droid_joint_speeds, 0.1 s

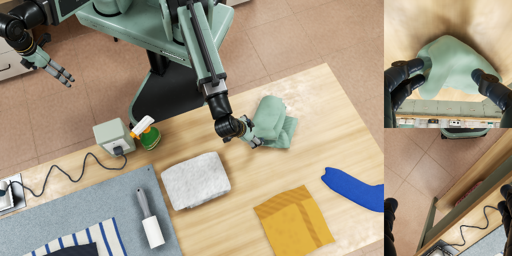R joints 0 113 3 0 -113 -90, 440 -170 1136, 0 0 -100, 0 100 0, 126, tips 0 -75 146, 12 74 147, -12 74 147. L joints 41 81 23 -34 -85 8, 282 555 946, -40 40 -83, -71 -71 0, 60, tips 0 39 146, 12 -38 147, -12 -38 147. Torso joints 707. Camera 700 507 2008, -30 -16 -94, -41 91 -2

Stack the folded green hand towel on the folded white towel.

[0.00, 0.00, 0.000, 0.00, 0.00, 0.00, 0.00, 0.000, 0.000, 0.000, 0.000, 0.000, 0.000, 0.000, 0.000, 0.000, 0.12, 0.34, 0.013, 0.42, -0.26, -0.05, 0.44, 0.000, 0.000, 0.000, 0.000, 0.000, 0.000, 0.000, 0.000, 0.000, 0.000]
